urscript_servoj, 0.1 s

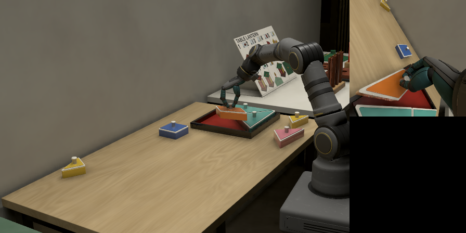R joints 31 25 -14 81 43 60 -74, 493 -262 913, 0 -1 -100, 97 23 0, 7, tips 13 29 104, 17 49 105, 4 49 105. Torso joints 404. Base. Camera -189 1501 1497, 44 -84 -31, -89 -45 -4
servoj([0.5409, 0.4326, -0.2513, 1.4108, 0.7452, 1.0398, -1.2896])
rq_move(233)
set_thumb([0.013, 0.029, 0.104])
set_index([0.017, 0.049, 0.105])
set_middle([0.004, 0.049, 0.105])
set_torso([0.404])
set_base([0.000, 0.000, 0.0000])

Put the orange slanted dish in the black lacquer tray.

servoj([0.5691, 0.4864, -0.2479, 1.3534, 0.7606, 1.0576, -1.3134])
rq_move(255)
set_thumb([0.013, 0.038, 0.101])
set_index([0.018, 0.043, 0.103])
set_middle([0.004, 0.045, 0.103])
